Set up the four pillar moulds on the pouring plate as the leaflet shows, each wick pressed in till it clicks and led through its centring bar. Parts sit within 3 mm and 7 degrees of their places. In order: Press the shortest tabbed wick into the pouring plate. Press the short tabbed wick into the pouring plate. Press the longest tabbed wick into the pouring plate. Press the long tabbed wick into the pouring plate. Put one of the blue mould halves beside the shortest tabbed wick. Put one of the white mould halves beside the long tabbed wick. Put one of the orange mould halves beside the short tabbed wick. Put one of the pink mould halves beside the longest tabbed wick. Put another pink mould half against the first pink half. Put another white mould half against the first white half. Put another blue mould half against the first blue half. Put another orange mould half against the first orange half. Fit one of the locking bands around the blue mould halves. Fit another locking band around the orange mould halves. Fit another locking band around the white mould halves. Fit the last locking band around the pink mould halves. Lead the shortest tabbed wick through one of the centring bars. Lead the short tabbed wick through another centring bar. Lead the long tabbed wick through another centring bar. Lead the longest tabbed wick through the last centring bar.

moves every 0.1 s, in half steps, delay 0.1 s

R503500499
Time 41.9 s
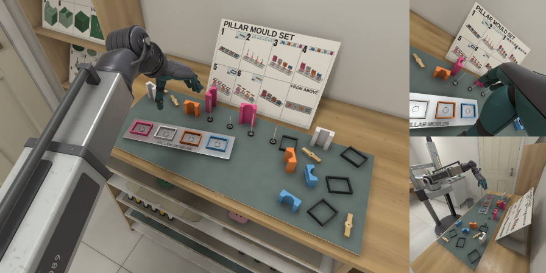C548 R477620398501600500570500572093t515490622i521603619m504605623r487605619l472601598e455576352

hold
R503502499e500500500
Re499500502
Re498496499
Re500496500
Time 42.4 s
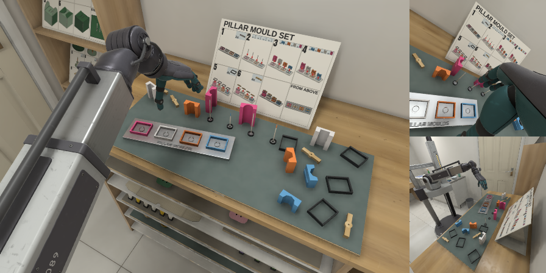C548 R477620398501600500570500572093t515490622i521603619m504605623r487605619l472601598e455575352

Re498494499
R503500499e500494500
hold
R503498499e500496500
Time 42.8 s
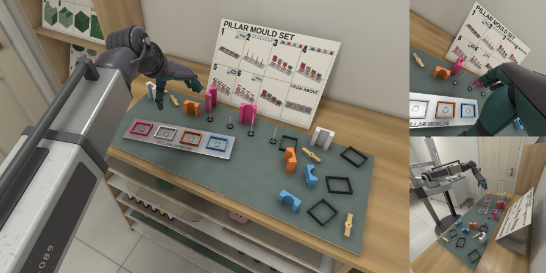C548 R477620398501600500570500572093t515490622i521603619m504605623r487605619l472601598e455574351

Re499498502
hold
hold
hold
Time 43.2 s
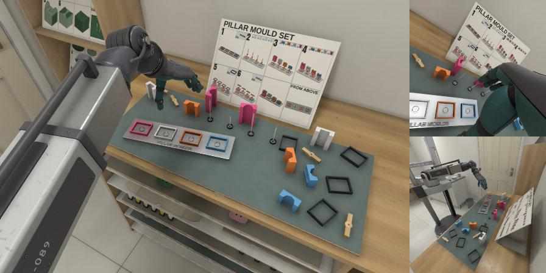C548 R477620398501600500570500572093t515490622i521603619m504605623r487605619l472601598e455574351

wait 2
Rm500498500
Ri498500500m500480500r500490503l500497501
Ri496500500m500457492r500466500l501481506
Ri495500499m502441473r502439482l505453501
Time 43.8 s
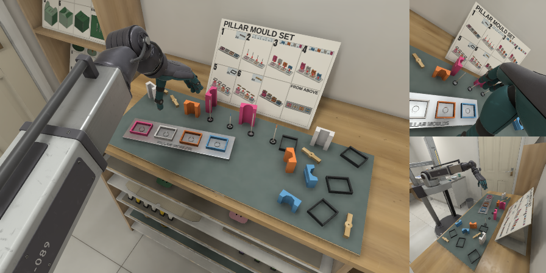C548 R477620398501600500570500572089t515490622i519603619m504584623r487592623l472596601e455574351

Rm502455468r503442465l509439479
Rm502477477r505463460l509453470
Rm501493490r503486474l507478475
Rm500496493
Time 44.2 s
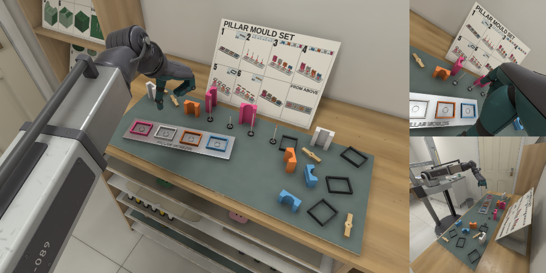C548 R477620398501600500570500572066t515490622i516603619m506539592r491533583l480534578e455574351

Rr500499495
Rl502499497 B505499500
B516495500
B531491500
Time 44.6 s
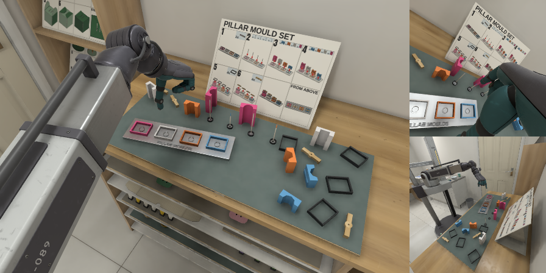C548 R478619399501600500570499572065t515490622i516603619m506536587r491532578l481532574e457574353

Rl501500498 B544488500
B552485500
B554484500
Rl501500499 B554485500
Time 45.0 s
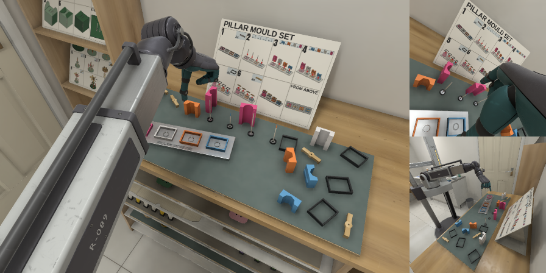C548 R498620410501600500570500572065t515490622i516603619m506536587r491532578l481532572e476574363

Rl501500499 B547487499
B537489499
B523493500
hold
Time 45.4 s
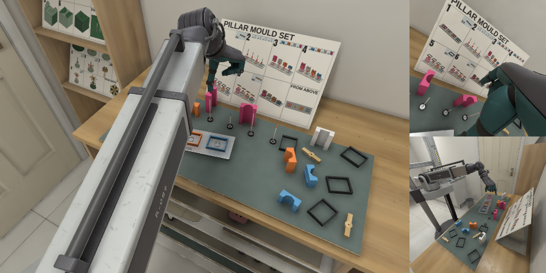C548 R512620418500600500570500572065t515490622i516603619m506536587r491532578l481532571e490574371

hold
hold
hold
hold
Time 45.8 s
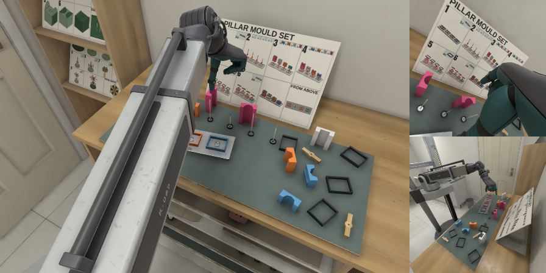C548 R512620418501600500570500572065t515490622i516603619m506536587r491532578l481532571e490574371

R506508501499512502500
R508516502499526502500t500502500i500499500
R511528504498544503500t500505500i500496501
R516538504497560505500t500509500i499493502
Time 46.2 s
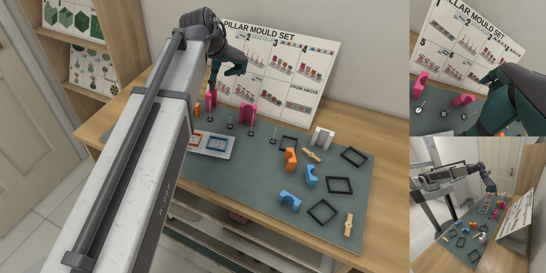C548 R513623418499600499581501559062t515492622i516602619m506536587r491532578l481532571e489576375

R518546505496570507500t500510500i499491503
R519550506496572507500t500510499i499490502
R519558506497568505500t500510493i500489494
R518568505499564506500t500511487i500491491
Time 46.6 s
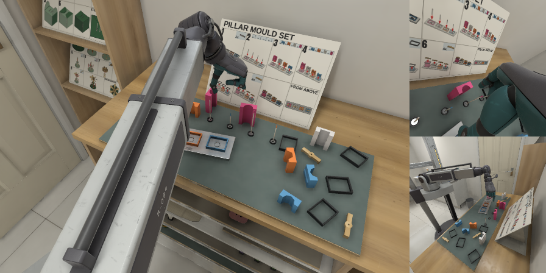C548 R516634420493600499599507513043t515505620i515589621m506536587r491532578l481532571e488583388

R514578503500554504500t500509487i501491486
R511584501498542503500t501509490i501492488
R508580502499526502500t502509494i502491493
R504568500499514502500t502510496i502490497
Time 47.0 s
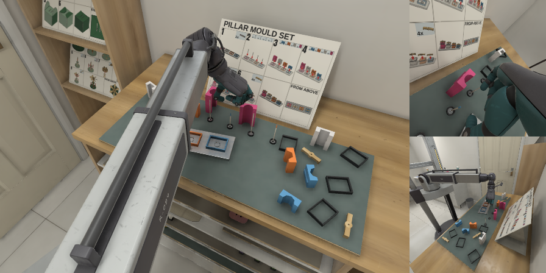C548 R518650421491600502598509482024t516518606i516578606m506536587r491532578l481532571e490597396

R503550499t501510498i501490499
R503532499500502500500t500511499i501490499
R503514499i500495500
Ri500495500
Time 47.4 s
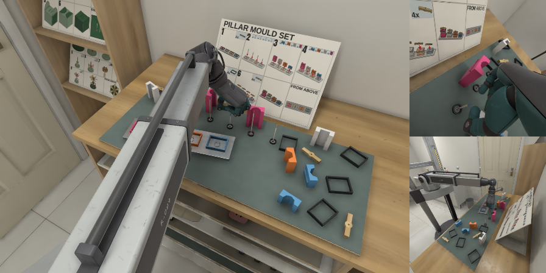C548 R518658421491600502597509479007t517530604i518567605m506536587r491532578l481532571e491604397

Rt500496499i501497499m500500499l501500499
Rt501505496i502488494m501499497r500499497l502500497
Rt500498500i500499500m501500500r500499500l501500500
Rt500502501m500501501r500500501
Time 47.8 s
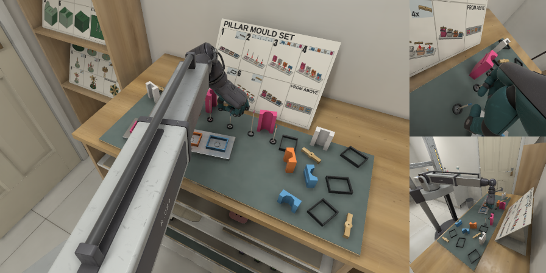C548 R518658421491600502597509479000t518533602i519559602m507535585r491531577l482532569e491604397

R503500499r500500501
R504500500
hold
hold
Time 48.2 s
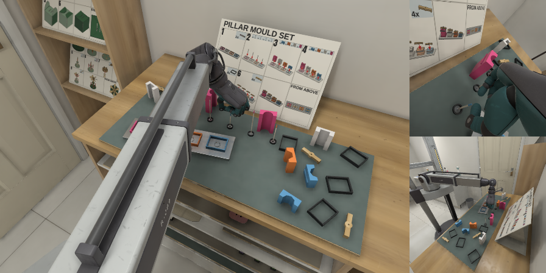C548 R518658421491600502597509479003t517532604i518564605m506537587r491531578l482532570e491604397

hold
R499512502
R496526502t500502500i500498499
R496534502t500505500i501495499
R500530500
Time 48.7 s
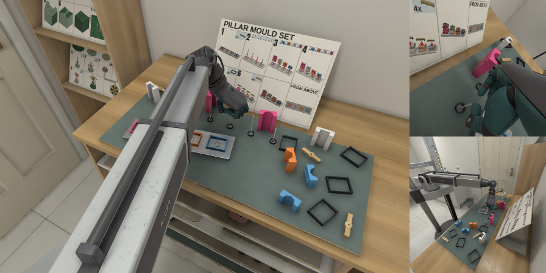C548 R518662421491600502597509479000t517534604i518562604m506537587r491531578l482532570e490608398

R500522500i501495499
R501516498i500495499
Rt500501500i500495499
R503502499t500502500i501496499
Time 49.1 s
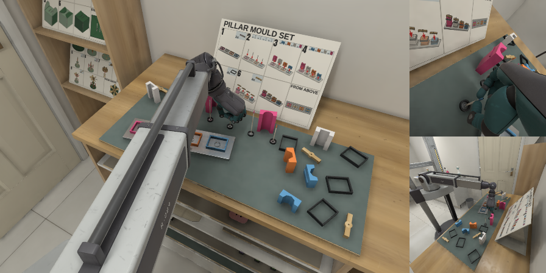C548 R517666421491600502597509479000t517537604i519555603m506537587r491531578l482532570e490611398

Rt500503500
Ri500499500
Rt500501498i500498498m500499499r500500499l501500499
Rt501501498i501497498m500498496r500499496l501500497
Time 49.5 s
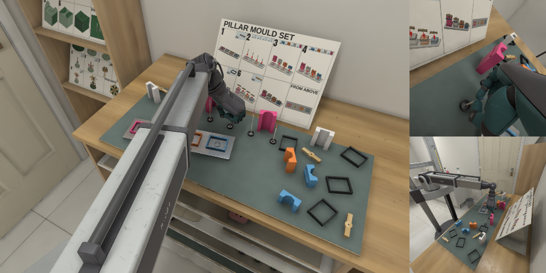C548 R517666421491600502597509479000t517539604i520554603m506536586r491531578l482532570e490611398

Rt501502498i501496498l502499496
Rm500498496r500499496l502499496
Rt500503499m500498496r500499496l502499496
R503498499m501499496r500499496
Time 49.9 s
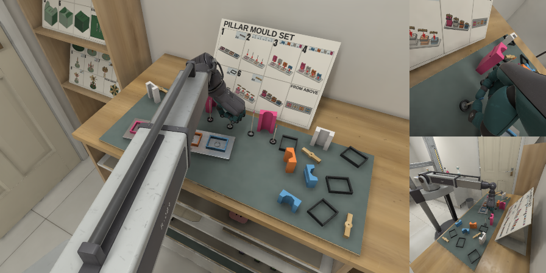C548 R517666421491600502597509479000t518539604i520553603m506534581r492530574l483531565e490611398

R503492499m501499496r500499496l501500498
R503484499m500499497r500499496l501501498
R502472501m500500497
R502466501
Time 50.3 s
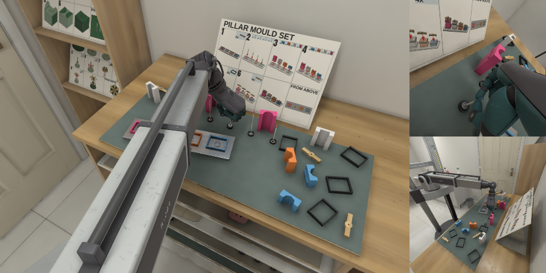C548 R518663421491600502597509479000t517539604i520553603m507533577r492529570l483531562e490608398

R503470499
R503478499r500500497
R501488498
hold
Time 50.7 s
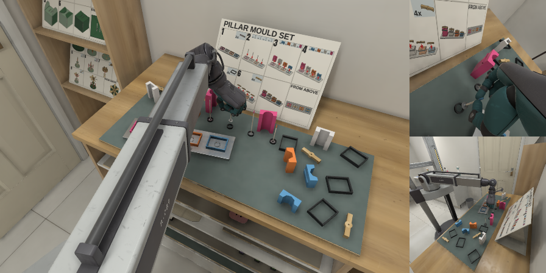C548 R518658421491600502597509479000t517539604i520553603m507533576r492529569l483531561e490604398

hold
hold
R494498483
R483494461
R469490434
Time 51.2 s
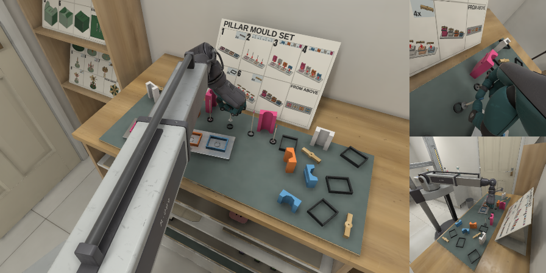C548 R516658419491600502597509479000t517539604i520553603m507533576r492529569l483531561e488603394

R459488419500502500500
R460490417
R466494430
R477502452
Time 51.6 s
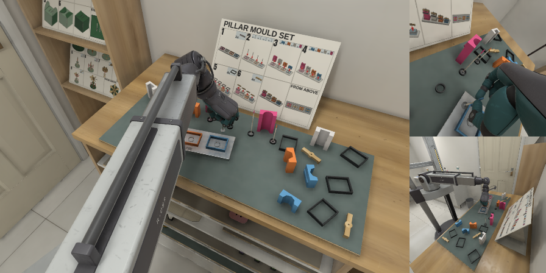C548 R508656403491600503597509478000t517539604i520553603m507533576r492529569l483531561e481602378

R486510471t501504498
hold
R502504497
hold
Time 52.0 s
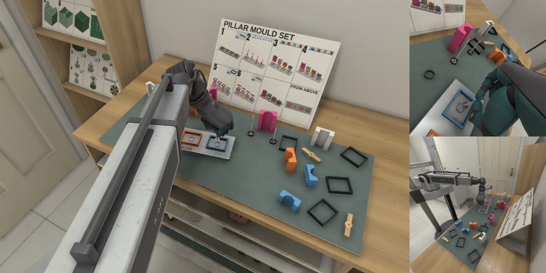C548 R505657398491600502597509478000t517539604i520553603m507533576r492529569l483531561e479603374

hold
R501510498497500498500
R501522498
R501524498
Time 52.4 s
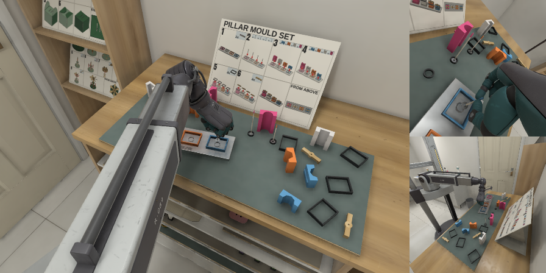C548 R505659398492600500597508478000t517539604i520553603m507533576r492529569l483531561e479605375

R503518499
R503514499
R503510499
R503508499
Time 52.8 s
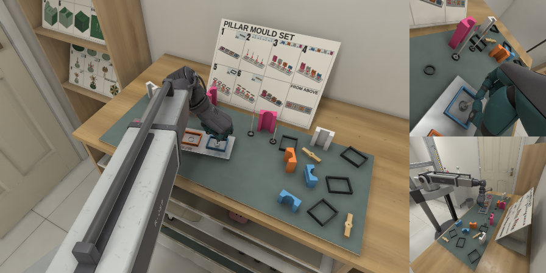C548 R505663397492600500597508478000t517539604i520553603m507533576r492529569l483531561e479608375

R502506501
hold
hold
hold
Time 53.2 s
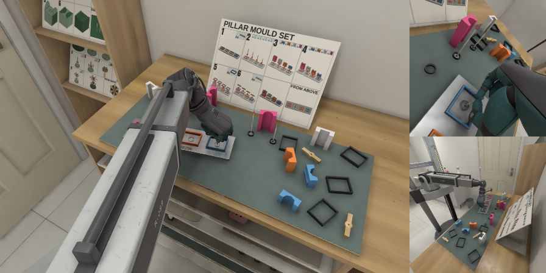C548 R505663398492600500597508478000t517539604i520553603m507533576r492529569l483531561e479608375

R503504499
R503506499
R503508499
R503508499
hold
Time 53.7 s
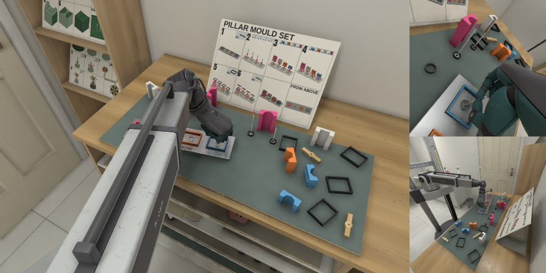C548 R505664398492600501597508478000t517539603i520552602m507533576r492529569l483531561e479609375

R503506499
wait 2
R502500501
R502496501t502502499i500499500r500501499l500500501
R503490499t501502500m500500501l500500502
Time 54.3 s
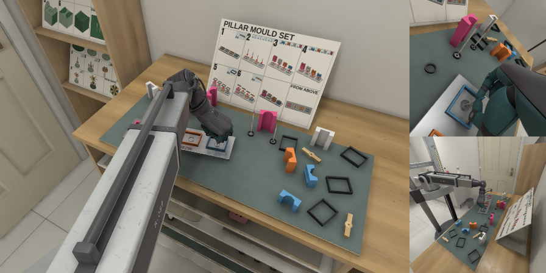C548 R505664398492600501597508478000t518539603i520553602m507533576r492529569l483531561e479609375

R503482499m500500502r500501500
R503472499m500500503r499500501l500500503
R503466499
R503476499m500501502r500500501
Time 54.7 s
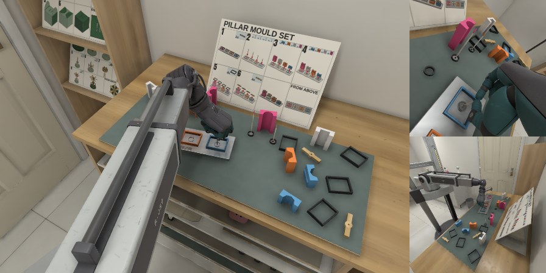C548 R505659397492600501597508478000t518539604i520553603m507533578r492530571l482531563e479604375

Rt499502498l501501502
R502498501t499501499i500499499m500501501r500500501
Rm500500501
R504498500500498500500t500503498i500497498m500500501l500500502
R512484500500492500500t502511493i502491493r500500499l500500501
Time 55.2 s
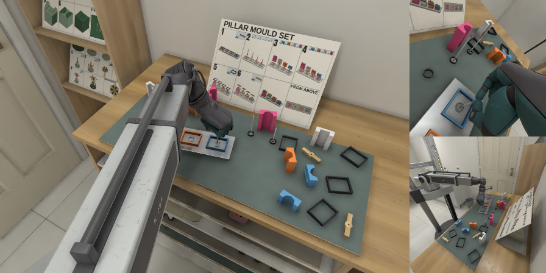C548 R505657398492600500597508478000t517540603i520552602m507534580r492530573l483531565e479603375

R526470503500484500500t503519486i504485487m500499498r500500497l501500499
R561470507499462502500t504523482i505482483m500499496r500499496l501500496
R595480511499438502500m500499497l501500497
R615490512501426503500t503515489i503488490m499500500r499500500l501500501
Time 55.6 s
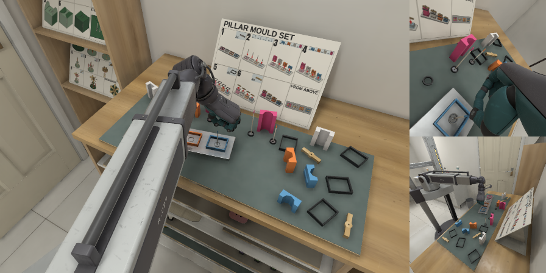C548 R516652399491600497600509504000t517542602i520550601m507533577r492529570l483531562e489599371

R621498514502422501500t501502498i500501499m500501503r500501503l500501506
R622500512503424499500t500491502i498512503m500501503r500502507l499501505
R616502511503430499500t500490502i498513504m500501503r500502506l499502504
R601504509502442501500m500501503r499501503l500501502
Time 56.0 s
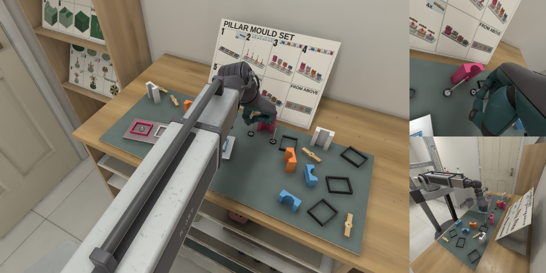C548 R540652402493599493584510554000t518536603i519560604m507534580r492531576l482532567e513598364

R583508508502452501500m500501503r499500502l500500504
R556512507503468499500i500501500m500501503r500500501
R533516503503482499500m499501503l500500501
Rm499501503l500500501
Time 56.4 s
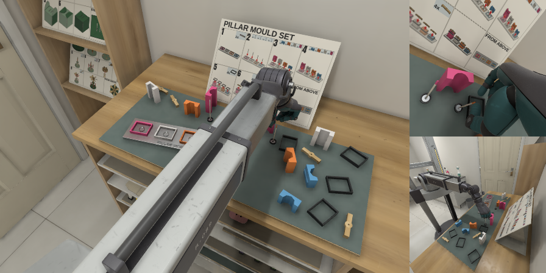C548 R553654403495600492567510573003t518532604i518564605m507535584r491531578l482532570e527600362

R505504499502498501500
Rm500501502
hold
R502502501
R503514499
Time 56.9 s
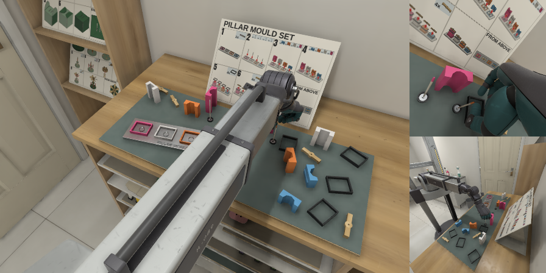C548 R553655403494600492567509574003t518532604i518564605m506536587r492531578l482532570e528601362

R504528500502500501500t500502500i500498500
R505534499t500505500i500495499
R503530499
R501522498i501495499
